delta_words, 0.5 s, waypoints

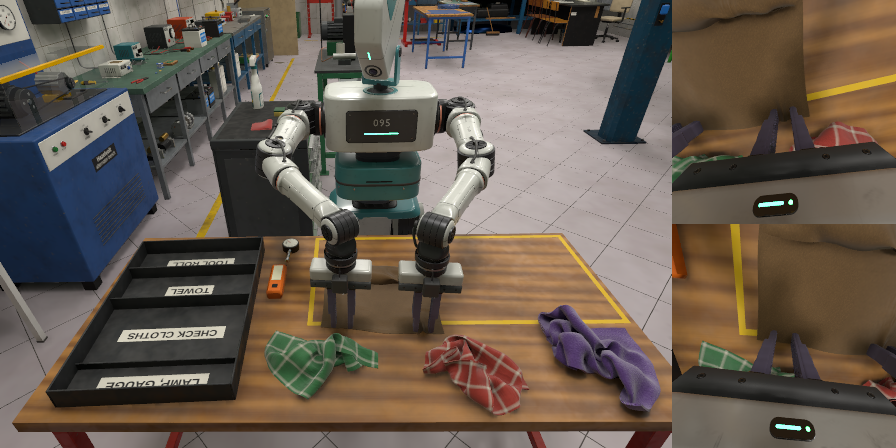R -2 702 692, 0 100 -1, 100 0 -10, 27. L 183 702 675, 0 100 -1, 100 0 -10, 22. Base. Camera 1535, -1 53 85, 100 2 0

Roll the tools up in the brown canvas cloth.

R right 3 down 4 near 1 tipaway 0 close 12 L left 3 down 4 tipaway 0 close 7 B500500500
